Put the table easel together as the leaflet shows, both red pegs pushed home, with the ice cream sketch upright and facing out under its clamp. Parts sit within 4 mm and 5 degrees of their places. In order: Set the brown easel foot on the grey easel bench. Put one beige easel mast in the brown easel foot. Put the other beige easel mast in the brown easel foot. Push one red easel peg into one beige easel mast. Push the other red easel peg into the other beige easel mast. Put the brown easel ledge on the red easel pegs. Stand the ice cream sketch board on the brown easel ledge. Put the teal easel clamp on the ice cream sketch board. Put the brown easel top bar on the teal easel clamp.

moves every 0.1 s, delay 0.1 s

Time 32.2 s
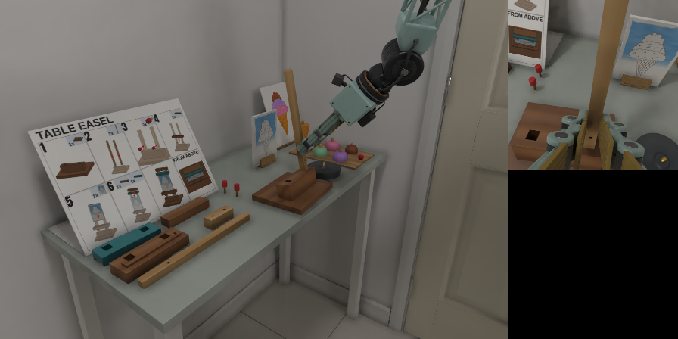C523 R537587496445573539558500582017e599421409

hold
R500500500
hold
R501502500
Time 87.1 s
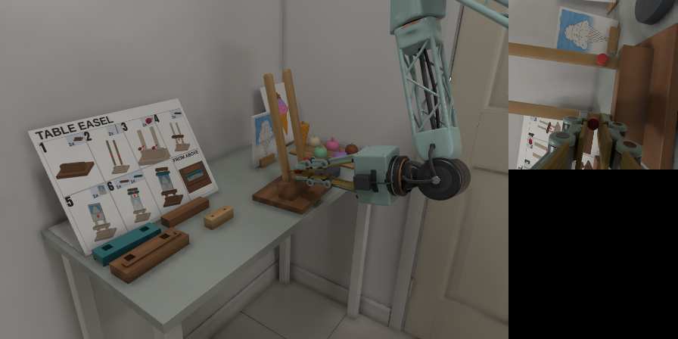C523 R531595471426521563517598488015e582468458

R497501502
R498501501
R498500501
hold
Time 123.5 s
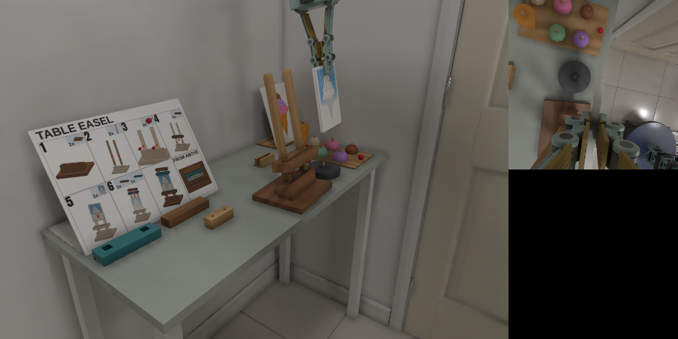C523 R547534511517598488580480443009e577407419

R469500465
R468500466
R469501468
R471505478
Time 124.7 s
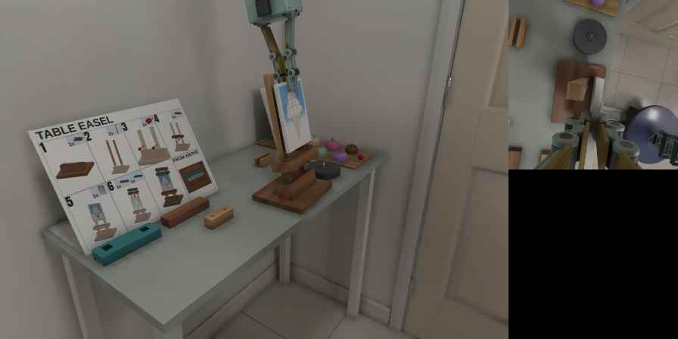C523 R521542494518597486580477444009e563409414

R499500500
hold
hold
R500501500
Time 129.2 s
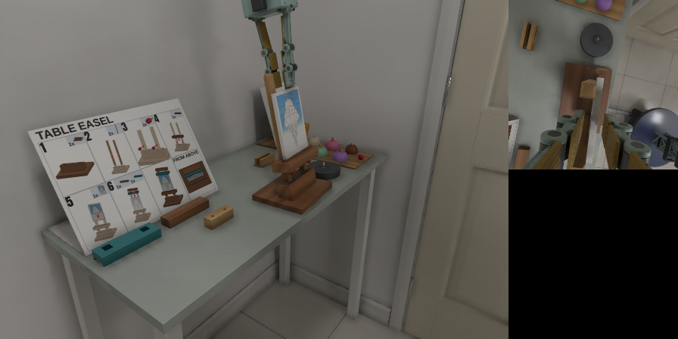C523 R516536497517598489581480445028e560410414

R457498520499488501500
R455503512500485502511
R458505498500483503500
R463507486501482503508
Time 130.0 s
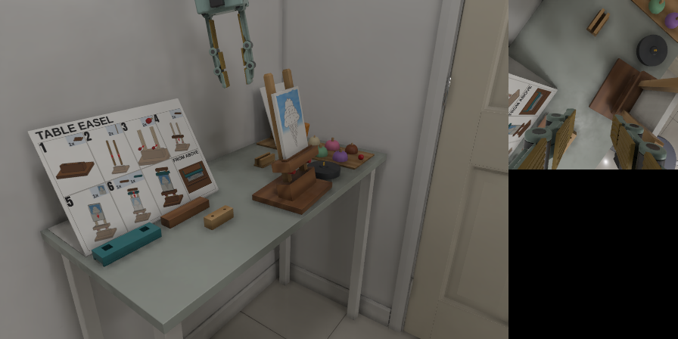C523 R486537495515599493597484484059e545419412

R469515469500483504500
R468518467499483504514
R468521465499484504500
R469524463499485503515
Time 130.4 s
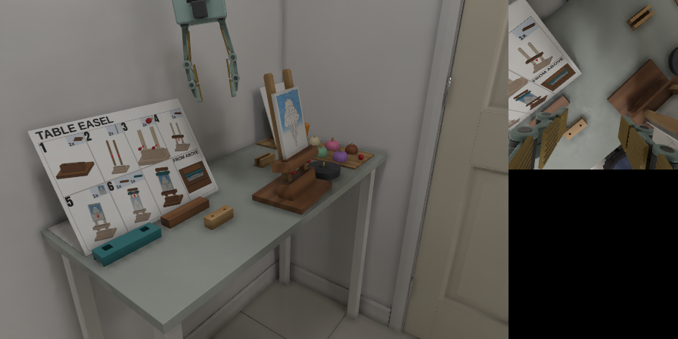C523 R473544481512599497599488511083e539417404

R470525462499486503500
R471526463499486503514
R472525464499487504500
R472524465499487504515
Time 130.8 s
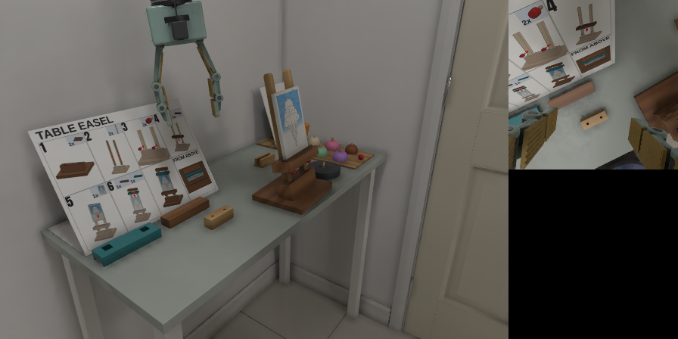C523 R458556463509600499593492535111e529418395

R471523465499487503500
R470523465499486503515
R469524464499486504500
R471526465499487504513
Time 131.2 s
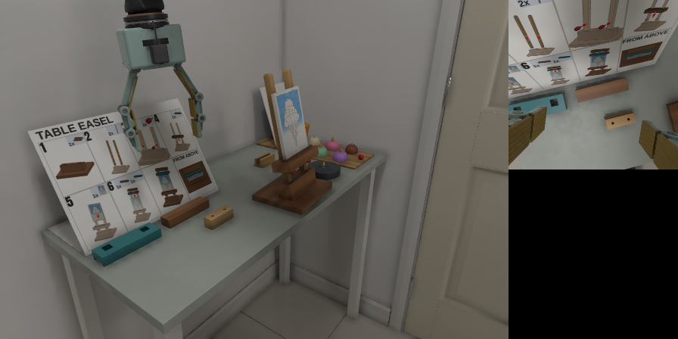C523 R445567448506600499584495554139e521421388

R472529465499487503500
R473530467499488503509
R475529471500489503500
R478529476500491503500
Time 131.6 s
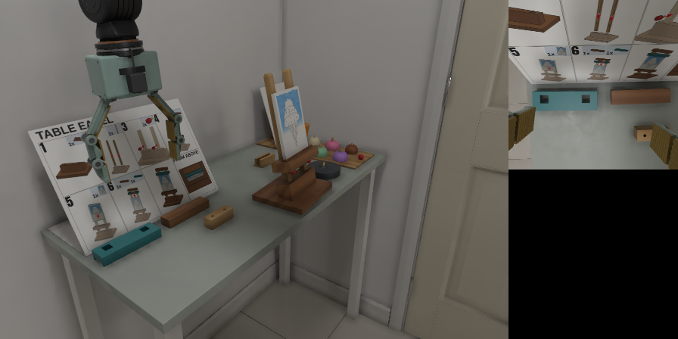C523 R434578435504600500574498567161e514425384

R482531481499493503504
R487533487499495502500
R492535493
R495535497
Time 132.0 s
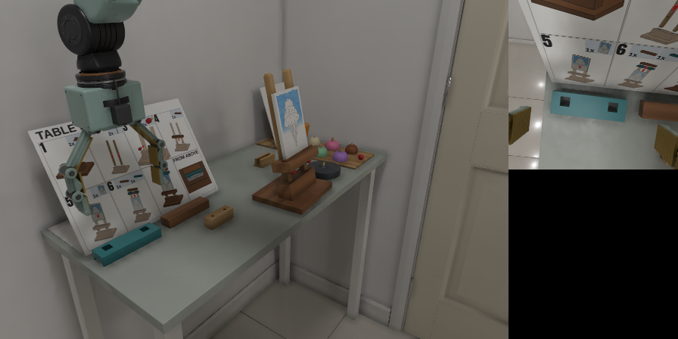C523 R427591426502600500566499575164e506433381

R497530499500500502500
R498524499
R498517499
R498512500
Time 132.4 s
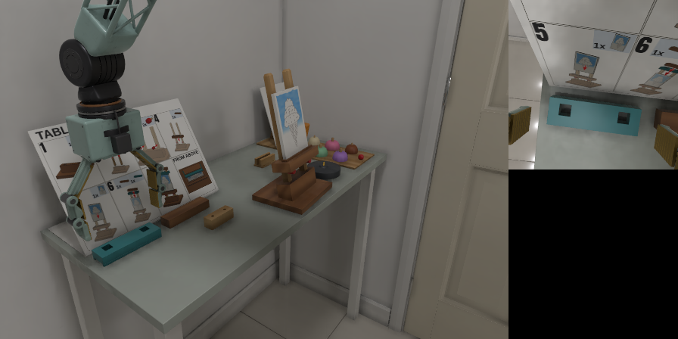C523 R425604425501600499565500576164e501441383

R499507500
R500502500
hold
hold
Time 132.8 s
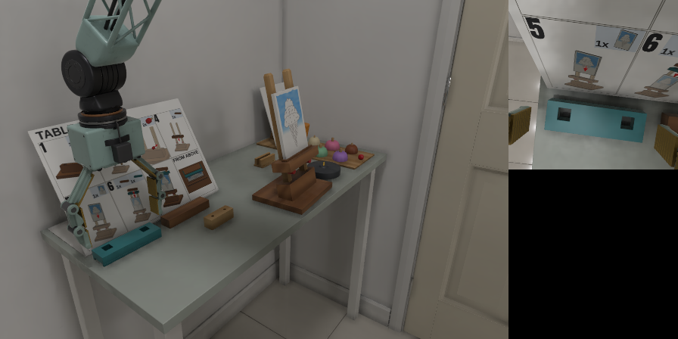C523 R424607425501600499565500576164e500443383

R501502500
R501505501
R502508501
R502511501
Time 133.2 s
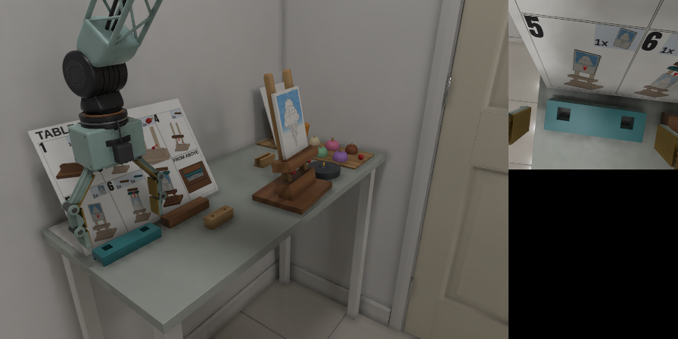C523 R425608425500600500565500576164e500443384

R502513500
R501515500
R501514500
R500512500
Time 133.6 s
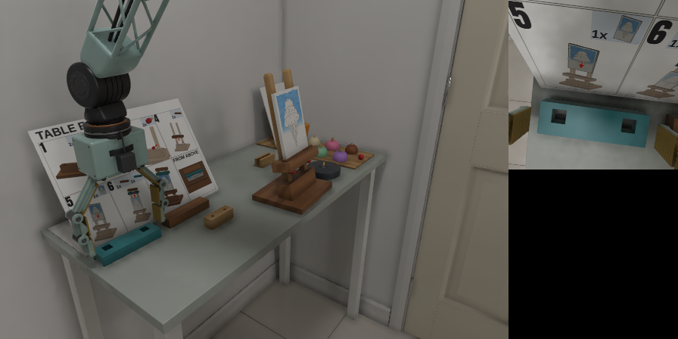C523 R425615425501600499565500576164e498447385

R500509500
R501506500
hold
R500500500
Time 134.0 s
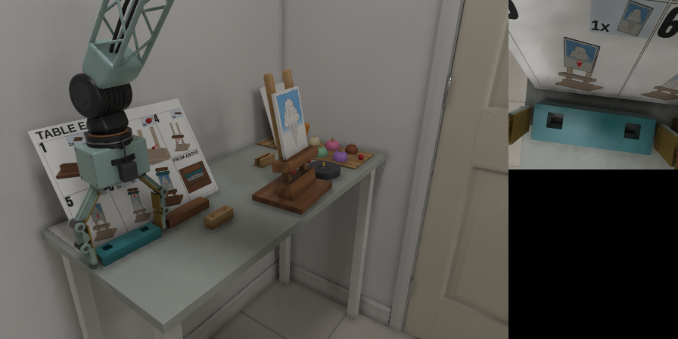C523 R426618426501600499565500576164e498449386

hold
hold
R500500500500500500460
R500500500500500500460
R500500500500500500460
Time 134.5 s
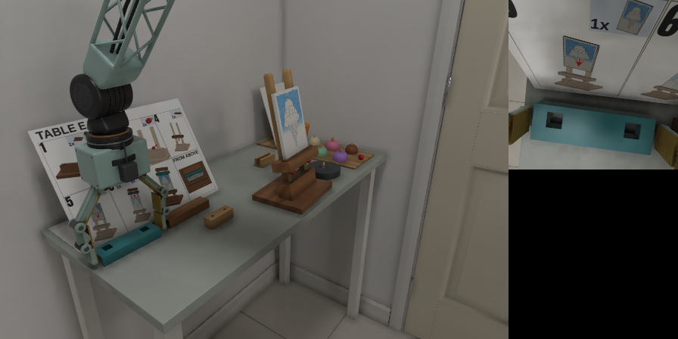C523 R425618426500600500565500576164e498449385

R500500500500500500460
R500500500500500500490
R500500500500500500490
R500501500500500500490
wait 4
R500497500
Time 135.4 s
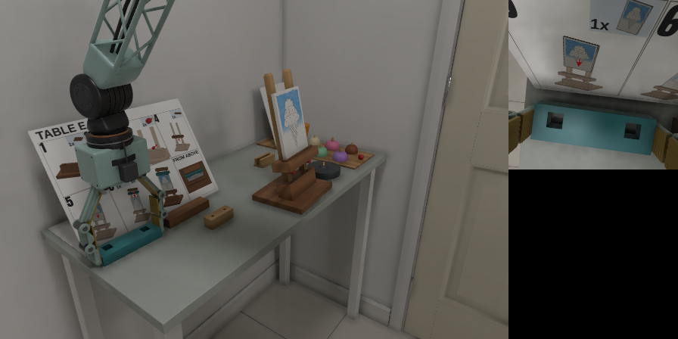C523 R425618426500600500565500576149e498449385

R500492499
R501486499
R501482500
R502477500
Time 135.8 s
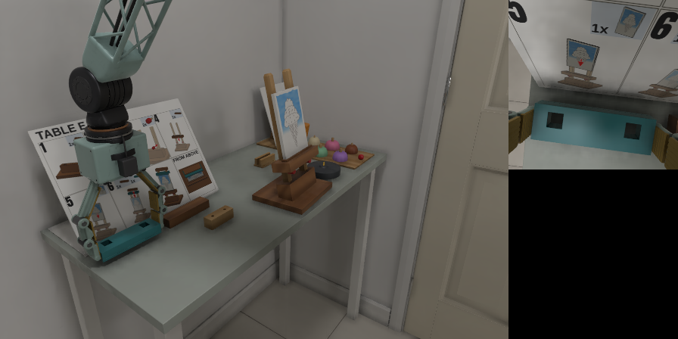C523 R426614425500600500565500576149e499446385

R503472500
R505467502499500499500
R509464505
R515460508498499498500
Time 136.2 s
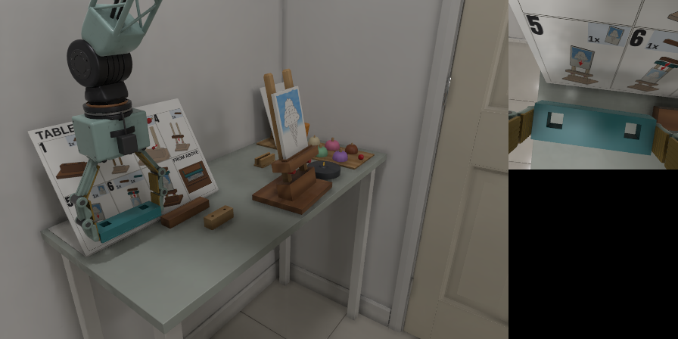C523 R428599426500600500565500576149e505436383

R520458512498499497500
R522458515498499497500
R522459516498499497500
R523459516498499496500
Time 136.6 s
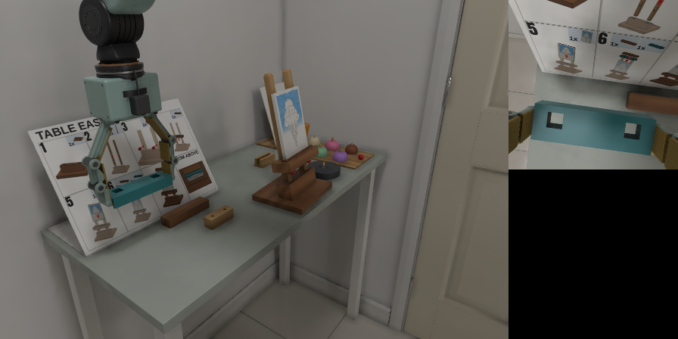C523 R436583431502600498564501577149e512427384

R523459515498499496500
R523458515498499496500
R524458515498499496500
R523459517498499496500
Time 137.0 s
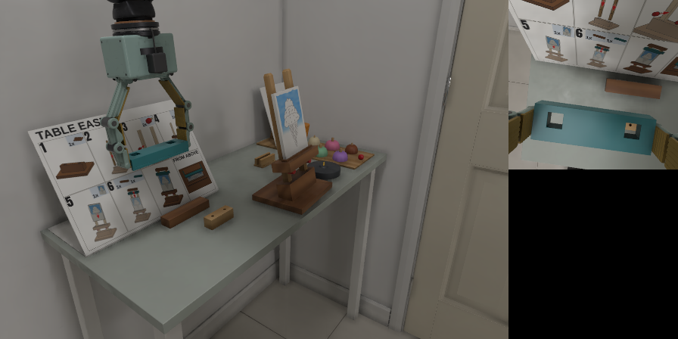C523 R446565437505600496563500578149e522417385

R523459519498499496500
R525460520498499496500
R526462520498499496500
R528464521498499496500
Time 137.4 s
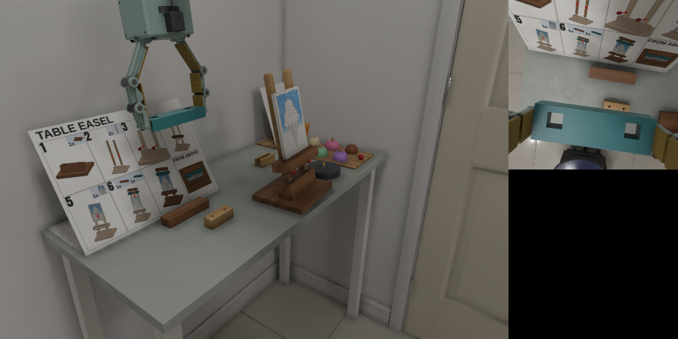C523 R456548445508599493562500579149e531410386

R529465523498498497500
R532467526498498497500
R534470527498499496500
R534474529498499496500
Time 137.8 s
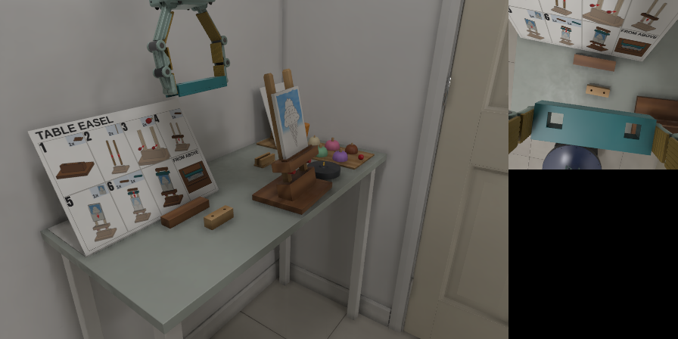C523 R471532456512599490559501580149e542404390

R534475531498499496500
R535478531498499496500
R535480531499499496500
R535484532499499497500
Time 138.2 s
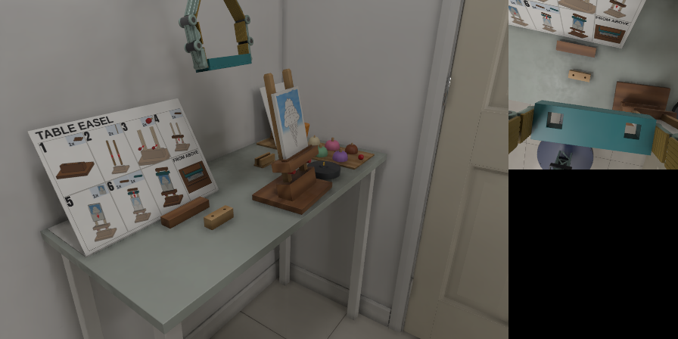C523 R484523468515598488558501581149e548403395

R536488533499499497500
R537493536
R536496537
R535500539
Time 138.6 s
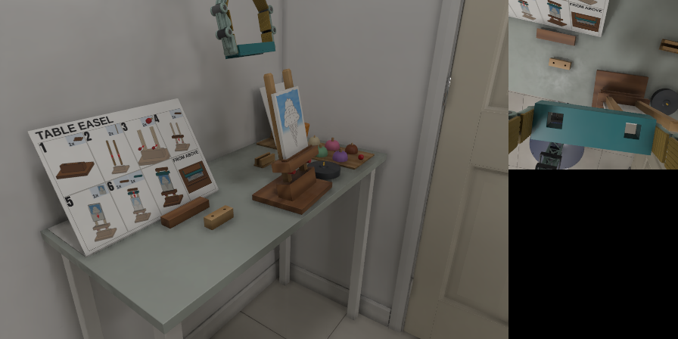C523 R502517484517598486558501582149e556405404

R532505538
R526512530
R520516519
R511515508
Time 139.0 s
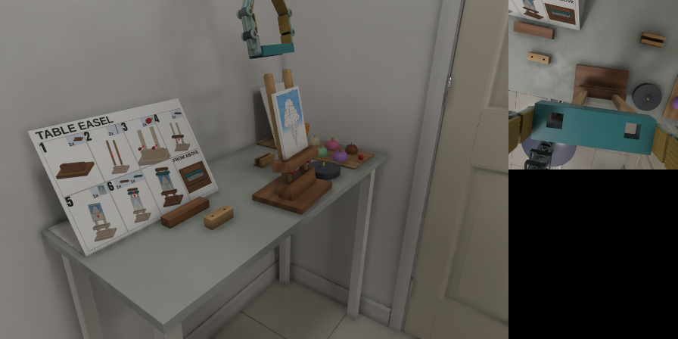C523 R514522497517597486558502582149e561409413

R504513501
R501510498
R501507498
R500503499
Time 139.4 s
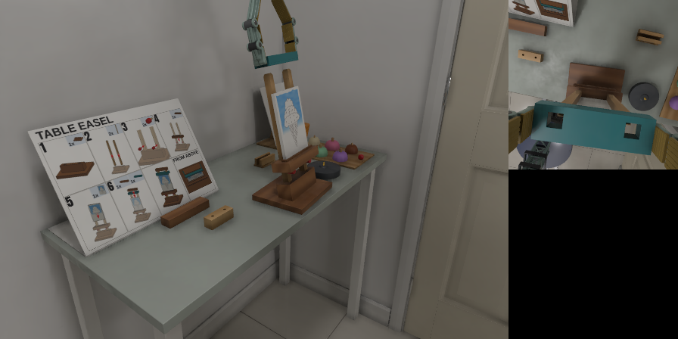C523 R515526497518597487557500582149e561409413

R500501500500500500500
R500500500
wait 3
R500501500
R500503500
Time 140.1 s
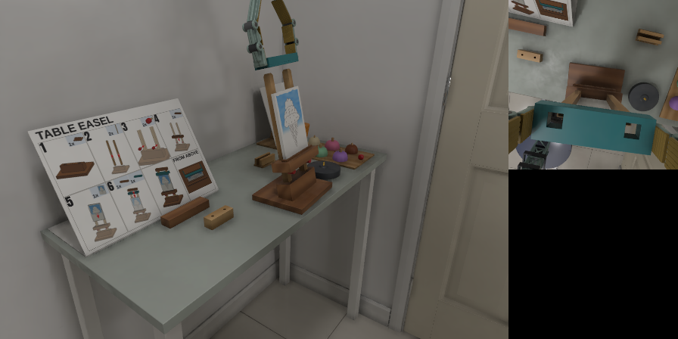C523 R515527497518597487557500582149e561409413

R501504500
R501505500
R501505500
R501506500
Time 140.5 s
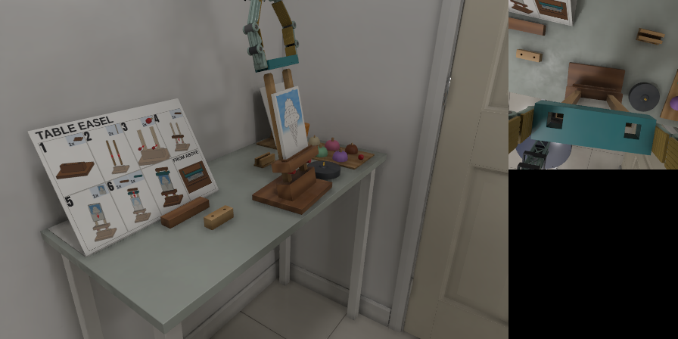C523 R515529497518597487557500582149e561410413

R501506500
R501506500
R500506499
R501506499
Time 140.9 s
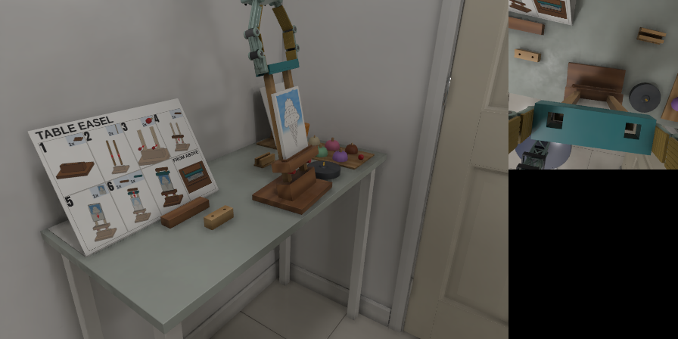C523 R516531497518597487557500582149e561410414

R501506499
R501507499
R501508499
R501508499
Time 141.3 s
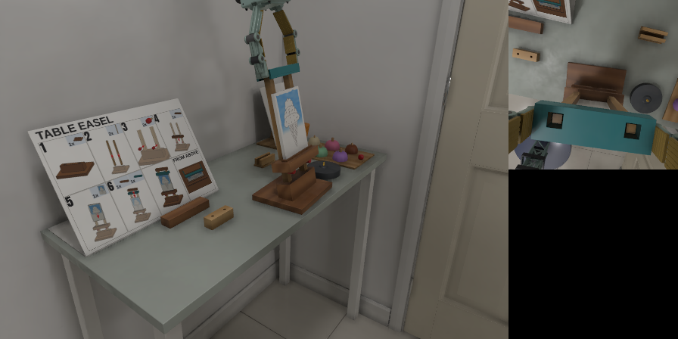C523 R516534496518597487557500582149e561410414

R502508499
R502509499
R502510499
R501510499
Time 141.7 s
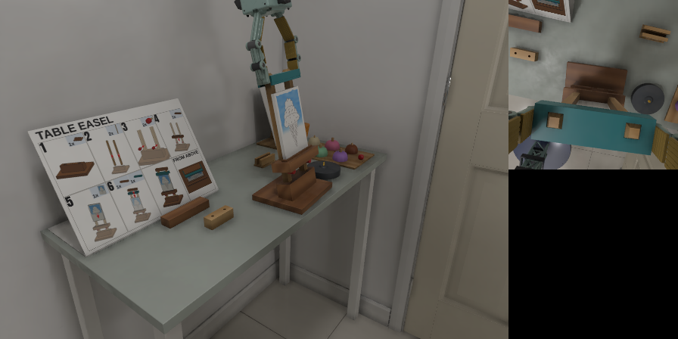C523 R517538496518597487557500582149e560411415

R501509498
R501507498
R501506499
R501504499
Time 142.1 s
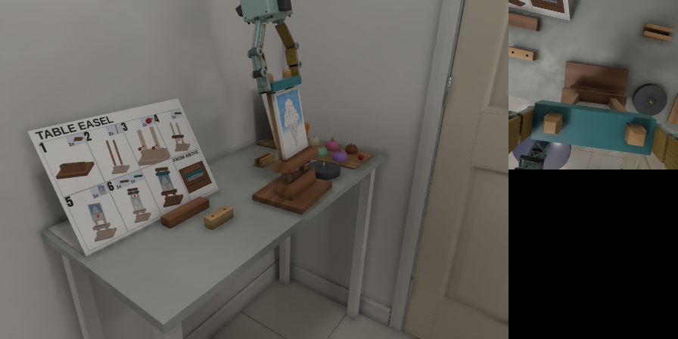C523 R518542495518597487557500582149e560412415

R501503499
hold
hold
R500500500
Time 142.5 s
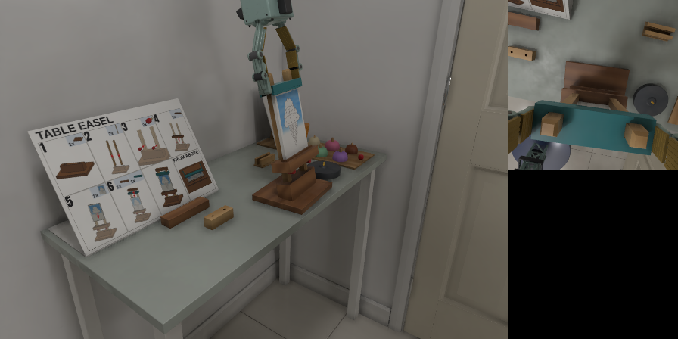C523 R518543495518597487557500582149e560412415

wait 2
R500500500
R500501501
R501502500
R501502500
hold
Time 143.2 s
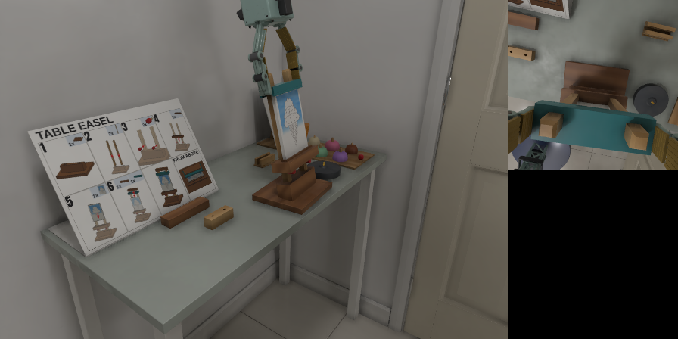C523 R518544495518597487557500582149e560412415

R500501500
hold
hold
R500501500500500500521
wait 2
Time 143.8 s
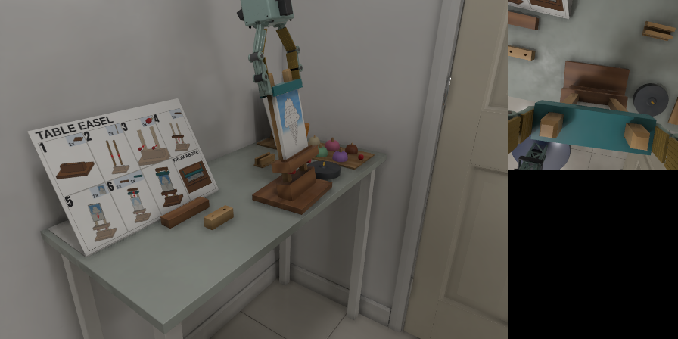C523 R518544495518597487557500582152e560412416

hold
hold
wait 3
R497499502
R493498505
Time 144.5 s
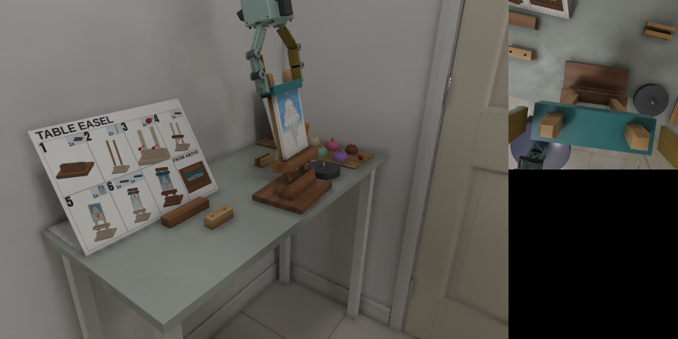C523 R518544495518597487557500582170e560412416

R488498509
R484498511
R480497515
R476497516
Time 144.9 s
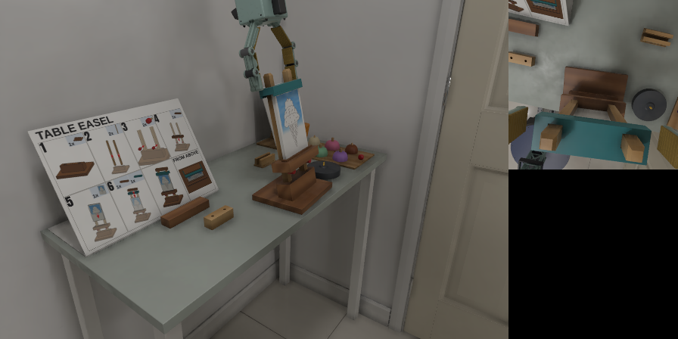C523 R513543498518597487557500582170e557416418

R471500513501500501500
R466504506
R464509493502500503500
R464516481503501504500
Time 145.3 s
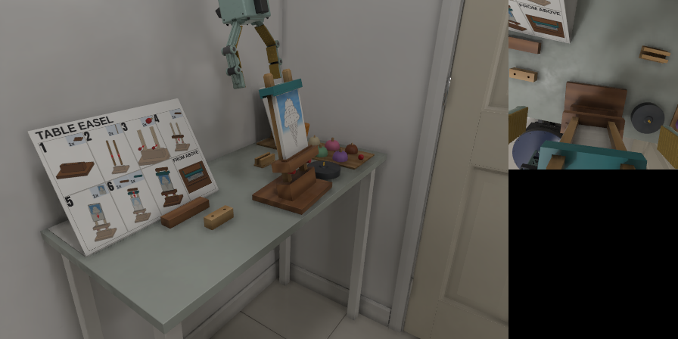C523 R499543503518598487558500582170e548426421

R467517474504501504500
R466518472504501504503
R467521472503501505503
R469523472502502505497
